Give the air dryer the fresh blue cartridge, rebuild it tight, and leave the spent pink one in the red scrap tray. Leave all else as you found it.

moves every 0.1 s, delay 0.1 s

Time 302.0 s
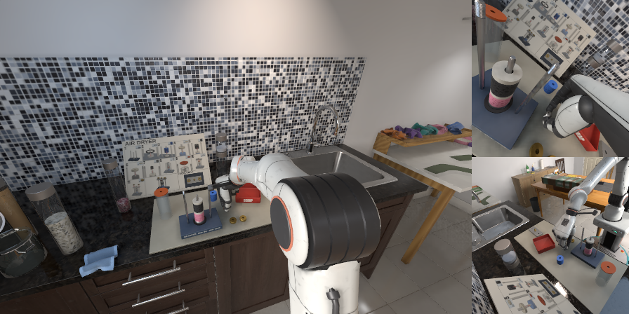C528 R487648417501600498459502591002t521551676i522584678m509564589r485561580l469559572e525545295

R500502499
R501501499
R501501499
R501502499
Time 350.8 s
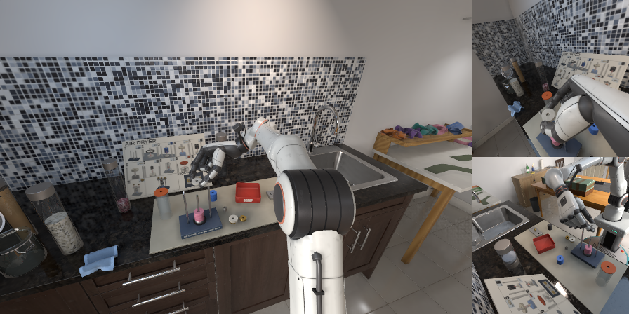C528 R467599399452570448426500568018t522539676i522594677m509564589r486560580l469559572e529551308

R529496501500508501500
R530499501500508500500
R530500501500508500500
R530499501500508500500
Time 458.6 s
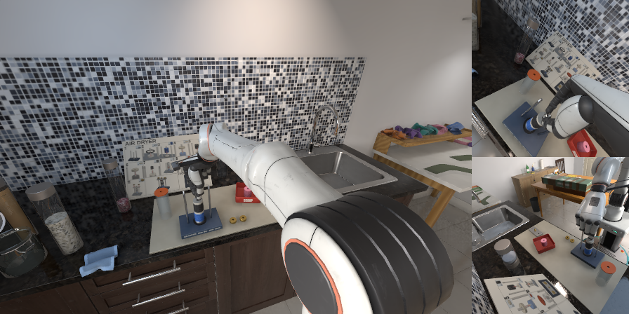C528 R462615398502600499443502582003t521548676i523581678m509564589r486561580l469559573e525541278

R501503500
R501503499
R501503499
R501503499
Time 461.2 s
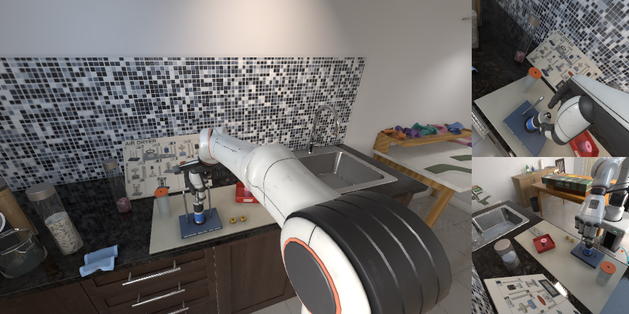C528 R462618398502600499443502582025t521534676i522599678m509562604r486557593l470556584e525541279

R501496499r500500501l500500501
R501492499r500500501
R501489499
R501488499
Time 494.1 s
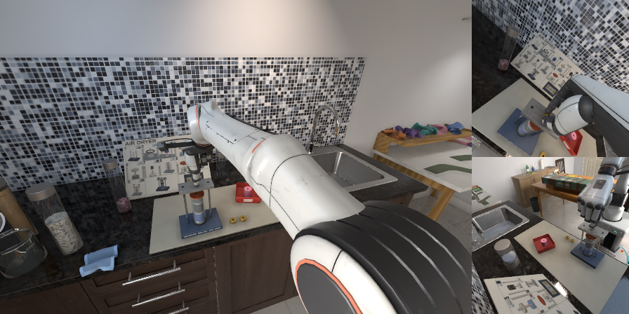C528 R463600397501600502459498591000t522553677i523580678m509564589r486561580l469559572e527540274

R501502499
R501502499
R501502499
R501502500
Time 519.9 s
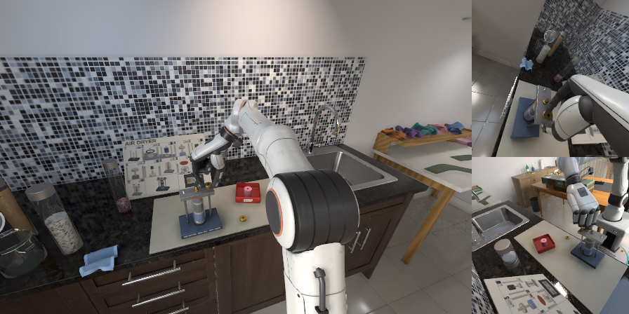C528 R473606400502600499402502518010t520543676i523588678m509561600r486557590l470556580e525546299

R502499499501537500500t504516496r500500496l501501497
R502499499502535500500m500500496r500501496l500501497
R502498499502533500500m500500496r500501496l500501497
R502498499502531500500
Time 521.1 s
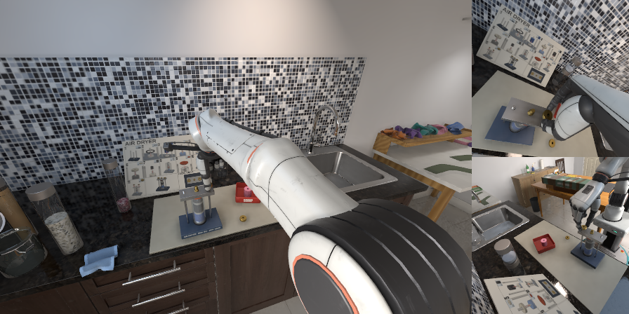C528 R473606401499600498504502600011t522544676i522589678m510564589r486560580l469559572e526540276

R501499498500536498500
R501499499500534499500
R501499499499528499500
R501499498499520498500
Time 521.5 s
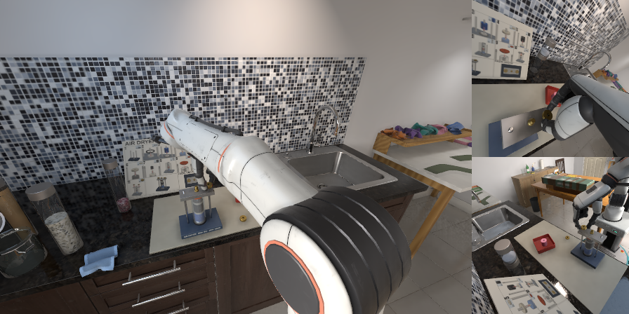C528 R474606401498600499547502588011t522544676i522589678m510564589r486560580l469559572e521541281

R501499498499512498500
hold
R502499499499501500500
hold
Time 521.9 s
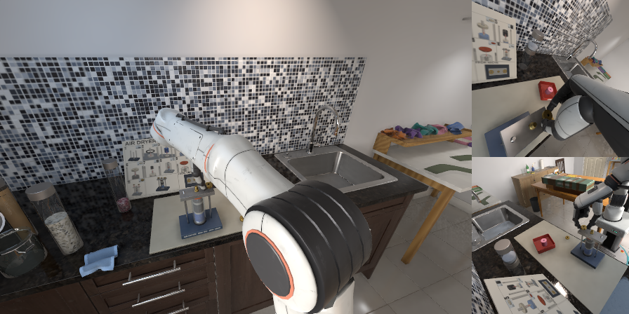C528 R474606401499600499560502580011t522544676i522589678m510564589r486560580l469559572e517543286

hold
R501499498t501511497i502488497
Rt500503499i500497499
Rt500499500i500501500
Rt500498500i500501500
Rt500498500i500501500
Rt500497500i500502500
Rt500495500i500504500m500500503r500499502l500499502
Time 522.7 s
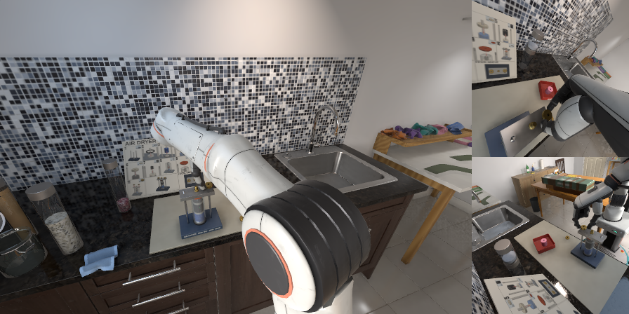C528 R474606401499600498560502580014t522542676i522591678m510564589r486560580l469559572e517543286

Ri500505500m500498507r500499505l500498505
Ri500503500m500496508r500498505l501496506
Rt499499500m499500507r500498509l501498507
R501499500500499500500m499501506
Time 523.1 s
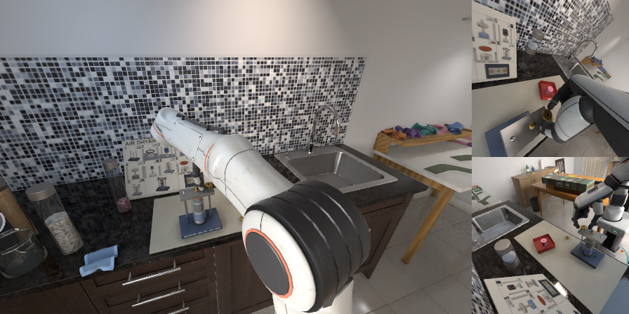C528 R474606401499600498560502580020t522537676i522596678m510562595r486559584l469557576e517543286

R501499500500496500500m499501506r500499506l500500504
R502499499500490500500m500500503r500500503
R502499499501481500500m500500503r500500503l500500503
R502498499501474500500m500500503l501500502
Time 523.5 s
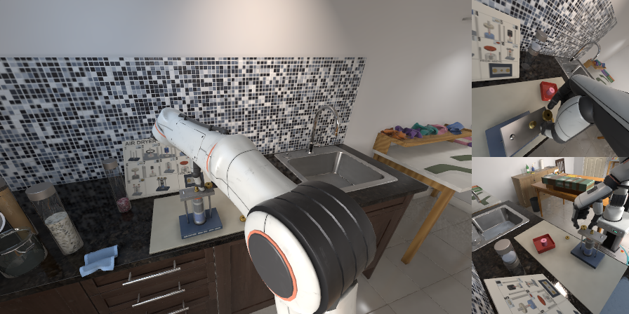C528 R474606401500600498554502584021t521537676i522596678m509562602r486557592l469556582e518543285

R502498499500468501500l501500502
R501498499500464501500m500500502
R501498500501466501500
R501498500501469502500i499500500m500500501
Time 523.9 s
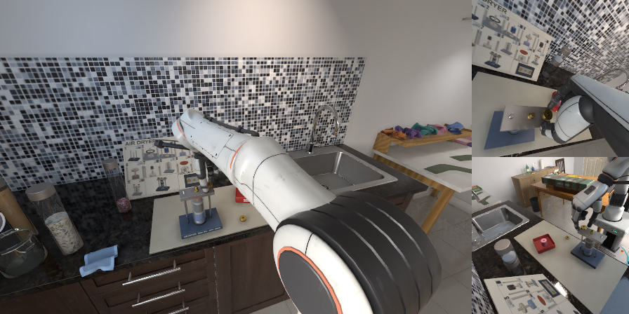C528 R473606401502600497503503600021t521537676i522596678m509562605r486557594l470556584e525540276

R501498499501471502500
R502498499501472502500
R501499500501473502500
R501499500500473502500
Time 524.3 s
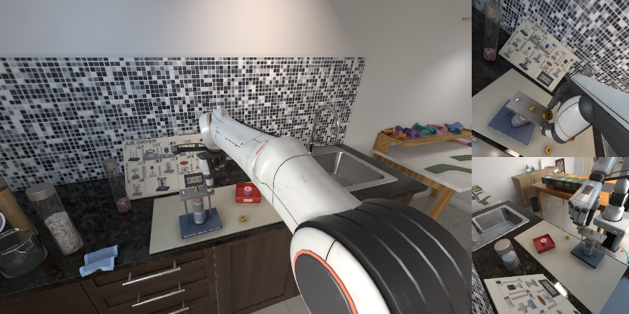C528 R473606401503600498464503593021t521537676i521597678m509561605r486557594l470556584e527540275

R501499500500472501500
R501499500500472501500
R501499499499470501500
R501499499499468501500
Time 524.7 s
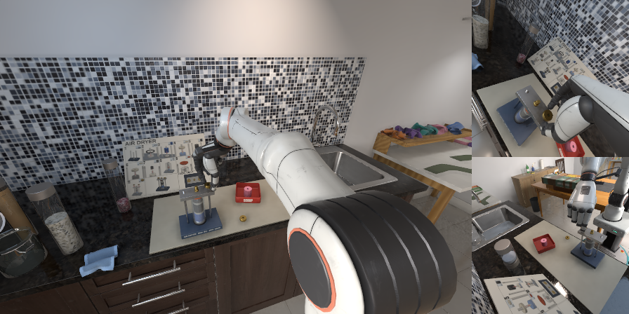C528 R473606401503600500425502566021t521537676i521597678m509561605r486557594l470556584e526541284

R501499500499465502500
R501499500499463501500
R501500500499465501500
R500500499498469501500
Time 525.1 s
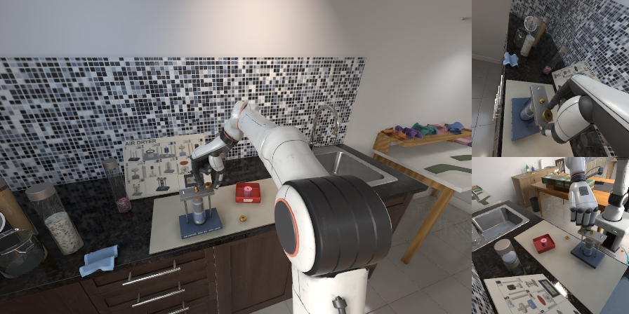C528 R473606401502600502402502518021t521537676i521597678m509561605r486557594l470556584e525546299

R501499499498476500500
R501499499498485500500
R500499499498493500500
hold
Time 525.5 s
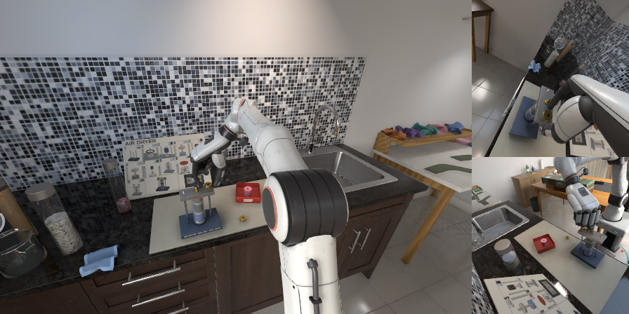C528 R473606400501600502401502487021t521537676i521597678m509561605r486557594l470556585e523551308

R500500499499499500500i500499500
hold
R501500498500500500500
R501499498
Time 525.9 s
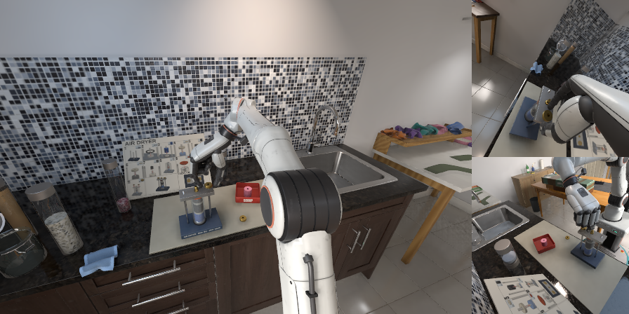C528 R473606400501600501401501486020t521537676i521596678m509561605r486557594l470556585e523551309

Ri500499500
Rt500504500i500495500
hold
Rt500504500i500495500
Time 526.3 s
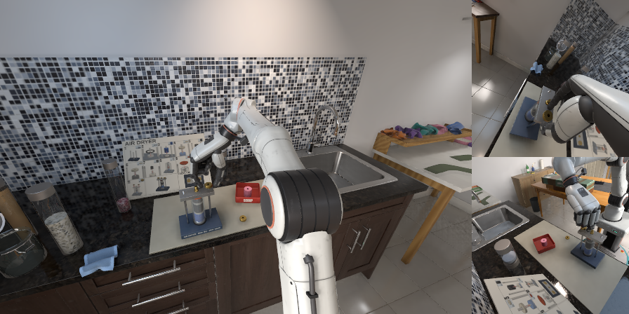C528 R473606400501600501401501486016t521540676i522592678m509561605r486557594l470556585e523551309

Rt500504500i500495500
Rt500504500i500495500
Rt500499500i500497500
R501499499500503500500t501504499i501494498m500500499r500500499l500500499
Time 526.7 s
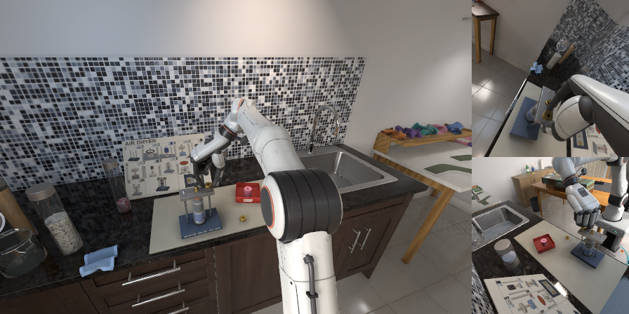C528 R473606400501600501401502486013t521541677i522589679m509561605r486557594l470556585e523551309

R501500499500507500500t501511497i502488496m500500496r500500496l500500496
R501499499500515500500t502518495i503483494m500499495l501500496
R502499500501524500500i502484495m500500495r500500496l501501496
R502499499501531500500i502484495m500500495r500500496l501501496
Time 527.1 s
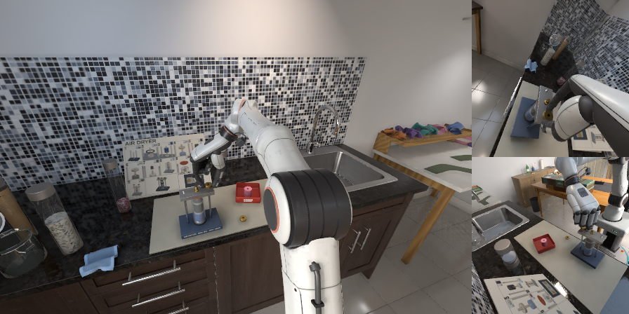C528 R473606400502600500400502503011t521542676i523587678m509561601r486557590l470556581e524549305

R502499499501536500500m500500495r500500496
R502499500502537500500i502483495m500500496r500501496l500501497
R502499499502535500500m500500496r500501496l500501497
R502499499502532500500m500500496r500501496l500501497
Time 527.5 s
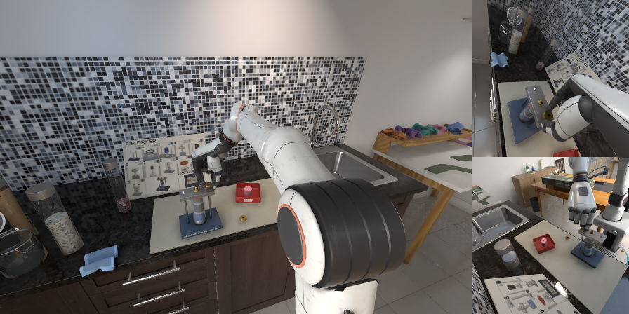C528 R473606401502600498419502558010t521543676i522588678m509562595r486558585l470558576e526542286

R502498499502531500500
R502499499502529499500m500501496r499501497l500501497
R502499499501528499500
R502499499501528499500
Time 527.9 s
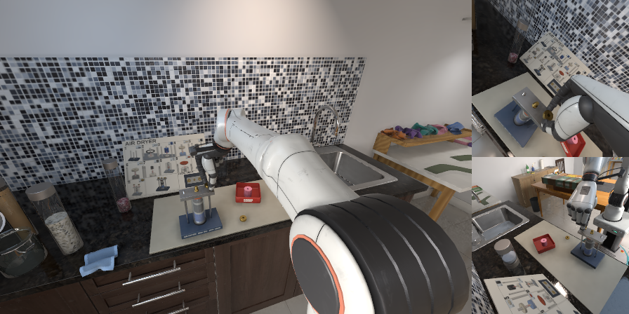C528 R473606401500600498452502588011t522543676i522588678m509563590r486558581l469559573e527540277

R502499499501528499500m500501498r500502499l500501499
R502499499501528499500
R502499499500529499500
R502499499500531498500r499502499
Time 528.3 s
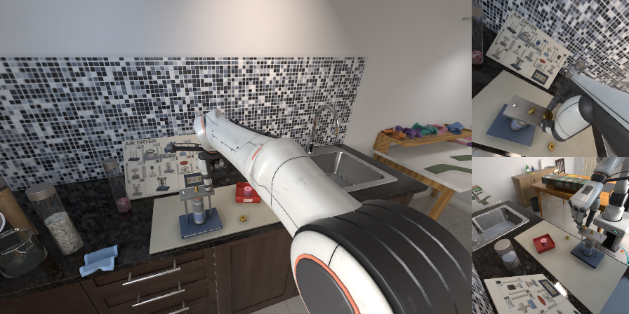C528 R473606401499600498488502599011t522544676i522588678m509564589r486560580l469560572e527540275

R502499499500534498500
R502499499500535499500
R502499499499533499500
R501499498499527498500
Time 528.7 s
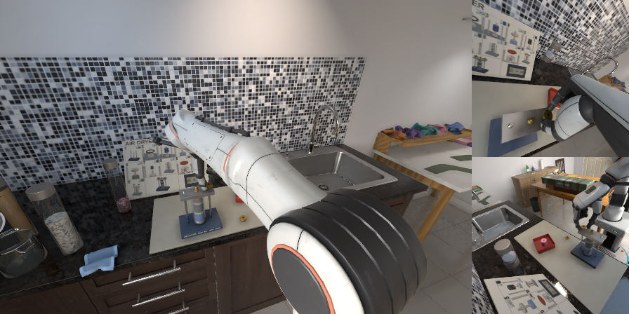C528 R474606402498600499545502589011t523543676i522588678m509564588r485561579l469560572e521542282

R501499498499518498500t499515496
R501499498499510499500
hold
hold
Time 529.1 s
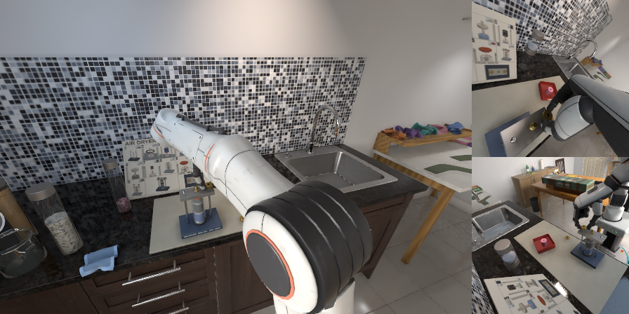C528 R474606401499600499561501579011t523543676i522588678m509564588r485561579l469560572e517543286

R501499499500500500500
hold
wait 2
R501499499500500500500
hold
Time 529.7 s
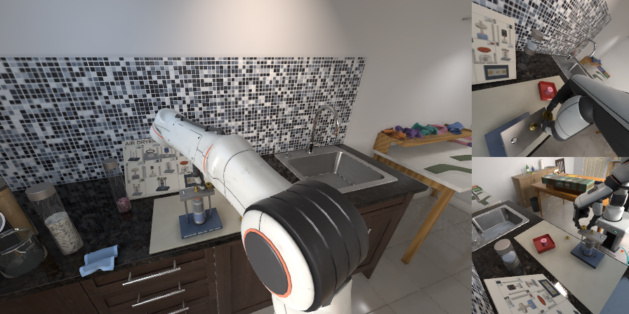C528 R474606402500600499561501579011t522543676i522588678m509564588r485561579l469560572e516543286

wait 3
Rt499509498i501490497
Rt500501500i500499500
Rt500499500i500501500
Rt500499500i500502500
Rt500498500i500502500
Rt500498500i500502500
Rt500494500i500506500m500500503r500499502l500499502
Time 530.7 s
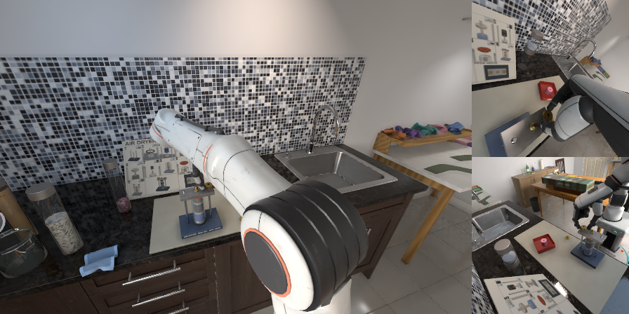C528 R474606402500600499561501579015t522541676i522591678m509564588r485561579l469560572e516543286

Rt500496500m500498510r500500506l501497507
Ri500503500m500499507r500498506l501498505
Rt499500500m499499510r501495506l501497508
R501499499500497500500m499500507r500497507
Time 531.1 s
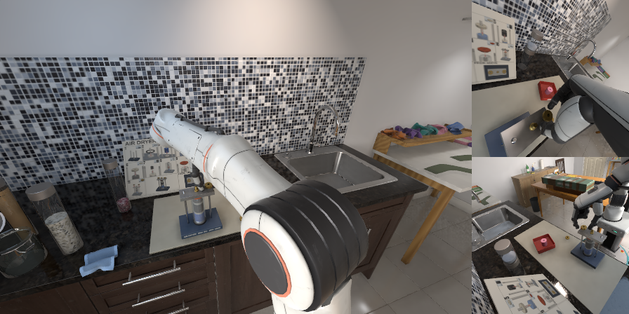C528 R474606402500600499561501579021t522536676i522596678m509562597r486559586l469557578e516543286

R502499499499493500500m499500507r500499507l501499506
R502499498499486500500m500500503l501500503
R502499499500477500500m500500503r500500503l501500502
R502498499500469501500
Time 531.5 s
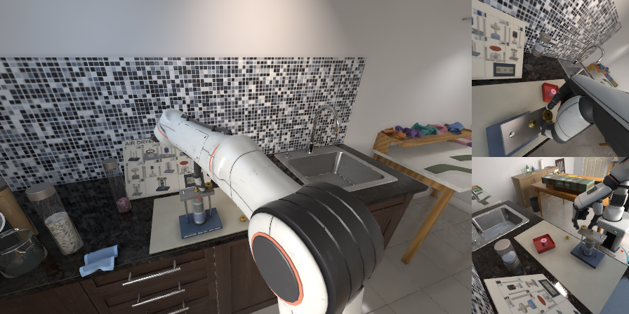C528 R474606402501600498542502591021t521537676i522596678m509561604r486557593l470556584e520542282

R501498499500465501500
R501498499501464501500
R502498499501467502500
R502498499501471502500
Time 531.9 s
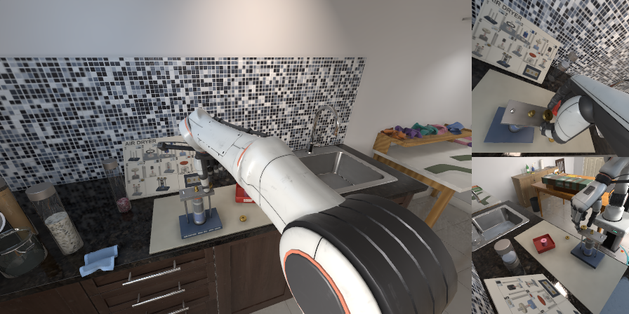C528 R473606401502600497496503600021t521537676i522596678m509561605r486557594l470555584e525540277

R501498499501472502500
R501499499501472502500
R502499500500472501500
R502498500500472501500
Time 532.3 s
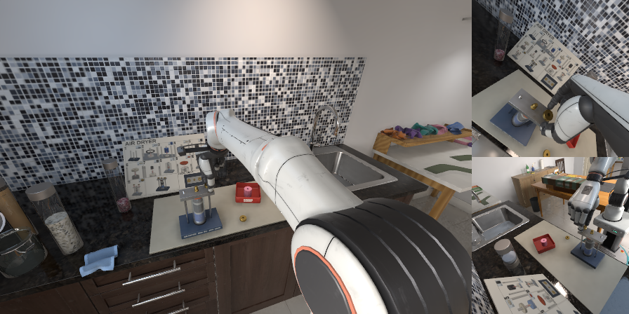C528 R473606401503600499454502589021t521537676i522596678m509561605r486557594l470555584e527540276

R501498500500472502500
R501498500500472502500
R501500500499470501500
R501500499499468501500
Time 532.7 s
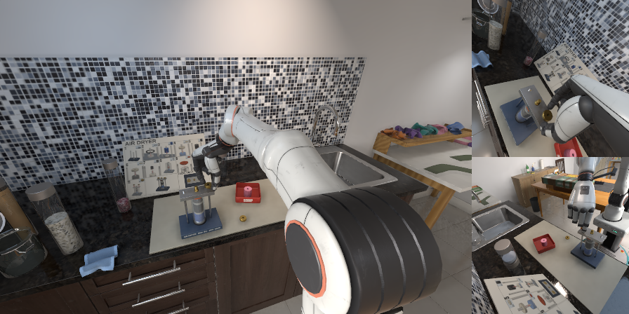C528 R473606401503600500421502561021t521537676i522596678m509561605r486557594l470555584e527541282

R500499499499466501500
R501499499499467501500
R501500500498470501500
R501500500498477500500
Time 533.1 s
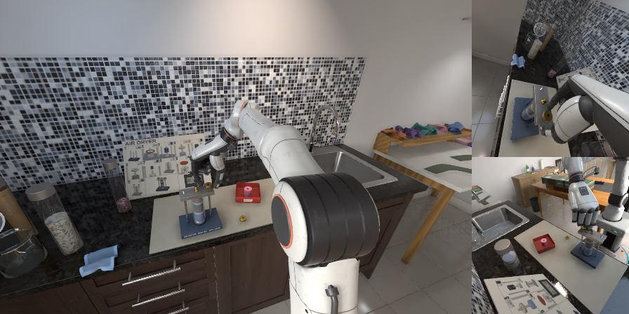C528 R473606401502600502401502510021t521537676i522596678m509561605r486557594l470555584e525547300

R500499499498486500500
R500499498499494500500
hold
hold
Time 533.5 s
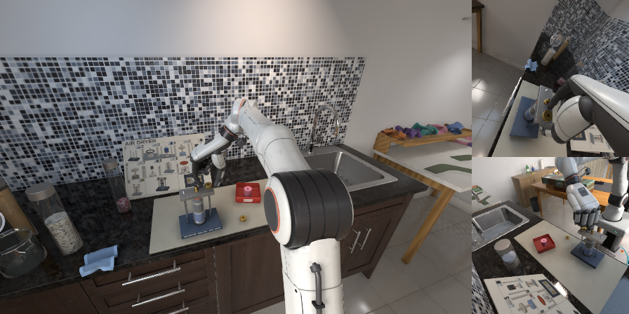C528 R473606400502600502400502497021t521537676i522596678m509561605r486557594l470555584e524549305

hold
Rt500504500i499494499
hold
Rt500504500i500494500
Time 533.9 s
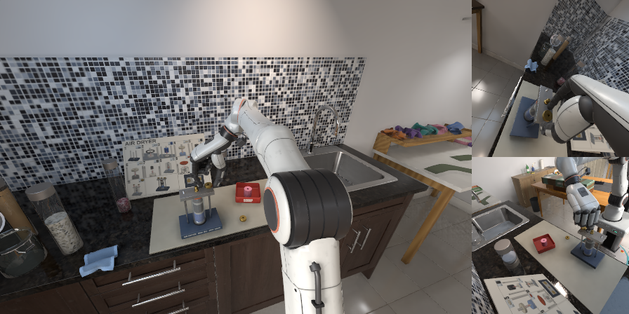C528 R473606400502600501400502497018t521538676i521594678m509561605r486557594l470555584e524549305

Rt500504500i500496500
Ri500496500
Rt500504500i500497500
R501499499500502500500t500502499i500495499
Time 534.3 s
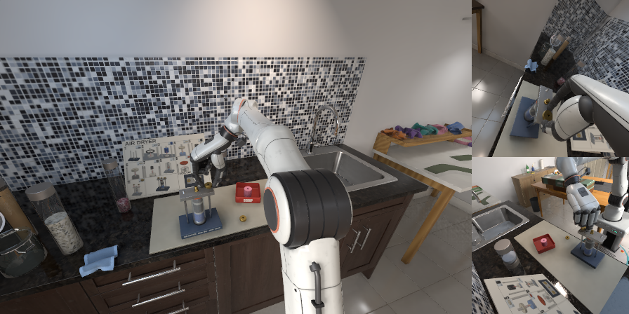C528 R473606400502600501400502497012t521542677i522590678m509561605r486557594l470555584e524549305

R501499499500505500500t501509498i502489497m500500496r500501497l500501497
R501499499500512500500t502515496i503483495r500500496l501500496
R501499499500521500500t502516496i503483495m500500495r500500496l501501496
R502499499501529500500t502517495i502482494m500500495r500500496l501501496
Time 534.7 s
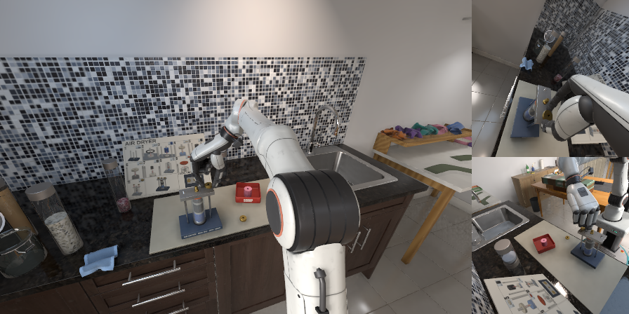C528 R473606400502600499401502516010t521543676i522588678m509562601r486557590l470556581e525546299

R502499499501534500500r500500496
R502499499501534500500i502483495m500500496r500501496l500501497
R502498499502533500500m500500496r500501496l500501497
R502498499502531500500
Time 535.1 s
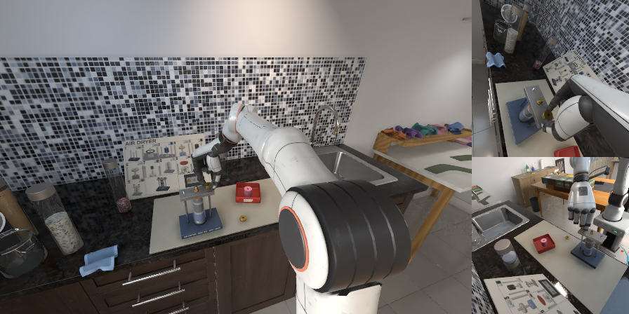C528 R473606401501600498422503562010t521544676i522588678m509562596r486558585l470558577e526542285

R502499499502529500500m500500496r500501496l500501497
R502499499502528499500m500500496r500501496l500501497
R502498499501527499500
R501499499501527499500m500501497r499502498l500501498
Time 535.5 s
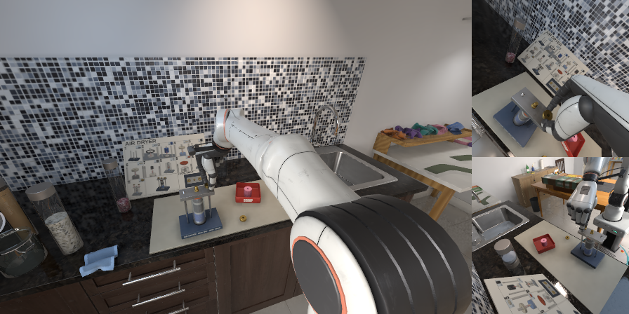C528 R473606401500600498455502590010t521544676i522588678m509562591r486559581l469559573e527540276

R502499499501527499500
R502499499501529498500
R501499499500530498500
R501499499500532499500
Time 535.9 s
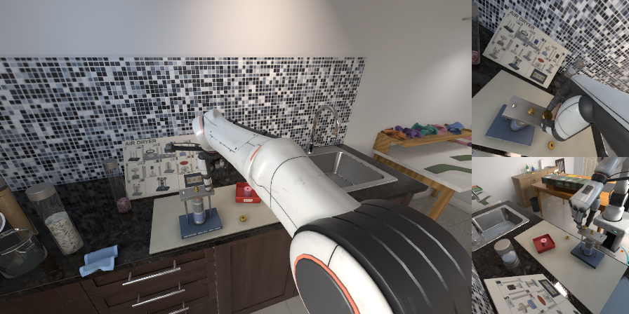C528 R473606401500600498492502600010t522544676i522588678m509563590r485560580l469560572e527540275

R501499499500534499500
R501499499500534498500
R501499499499531498500
R501499499499526499500
